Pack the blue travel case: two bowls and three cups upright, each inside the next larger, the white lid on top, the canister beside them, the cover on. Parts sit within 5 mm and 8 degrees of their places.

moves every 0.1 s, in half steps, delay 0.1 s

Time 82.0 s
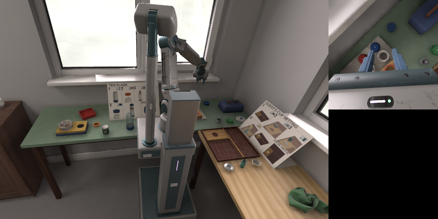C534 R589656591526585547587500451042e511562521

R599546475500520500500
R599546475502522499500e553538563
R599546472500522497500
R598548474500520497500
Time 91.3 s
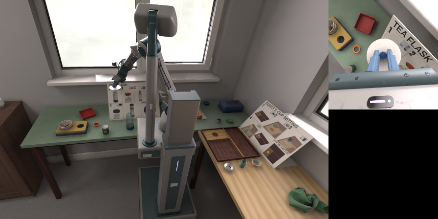C534 R410659553450584522540500591017e483560481

R395552427501474502500e434536489
R399554429498474501500e434540492
R400556428498474501500e433546491
R400558428500476500500
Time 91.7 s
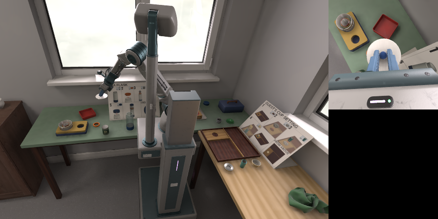C534 R388671537447584512522500598017e469568478

R400560428501476502500
R400560428501476502500
R399560429500476500500
R400558428498476501500
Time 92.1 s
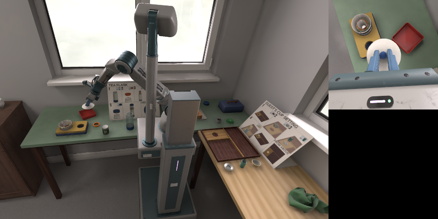C534 R367684521446584503504500600017e455580475

R404558432500476503500e440574487
R409554436501478502500
R426548448500484500500
R450542470498490501500
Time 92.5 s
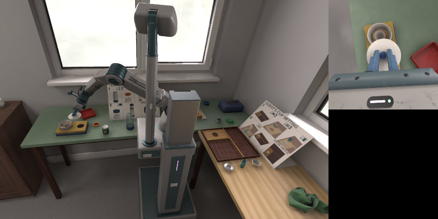C534 R346696505446584493487500599017e442596472

R474528489500496503500
R490512500
hold
hold
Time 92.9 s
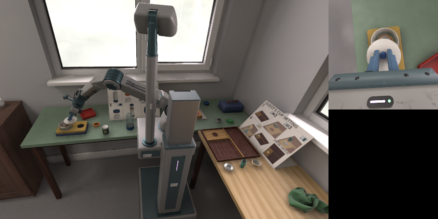C534 R341701503446584491485500599017e437603472

hold
hold
R483504500
R464512499
R453518498
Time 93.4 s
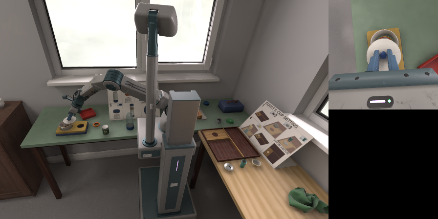C534 R339702503446584491485500599017e437604472

R454518499
R468518501
R483520500
R494520499
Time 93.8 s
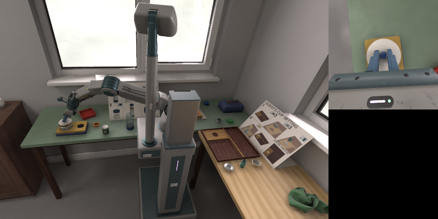C534 R331706502446584491485500599017e432614473

R500520500
hold
R500502500
hold
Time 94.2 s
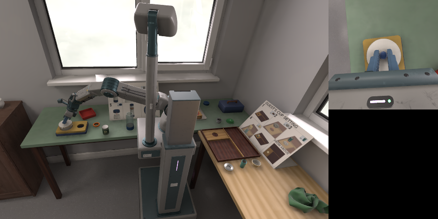C534 R330709502446583492485500599017e431617474

hold
R500500500500500500518
hold
hold
hold
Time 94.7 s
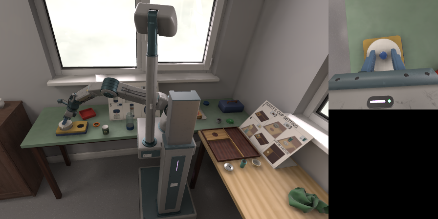C534 R330709502446584492485500599035e431617474

R502496499
R503474500
R510452500500500500537
R544456499500500497500
R583476497
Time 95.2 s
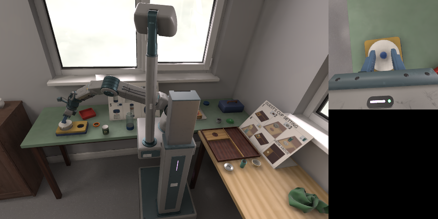C534 R331704502446583492485500599035e433613473

R606490495499502496500
R612498496e546424491
R612502496501502494500
R612502496
